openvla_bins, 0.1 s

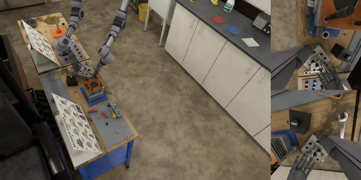R -454 -218 1578, 93 36 4, -25 56 79, 29, tips 55 104 75, 30 144 97, 5 153 102, -20 144 98, -44 122 85. L -389 -199 1572, -96 -15 23, -8 -65 -76, 30, tips 55 -104 75, 30 -143 97, 5 -153 102, -20 -144 98, -44 -122 86. Base. Camera 1256, 9 -61 -78

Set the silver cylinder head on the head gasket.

129 129 128 128 128 128 78 128 128 128 128 128 128 128 128 128 128 128 128 128 128 128 127 128 129 128 128 128 80 128 128 128 128 128 128 128 128 128 128 128 128 128 128 128 128 128 128
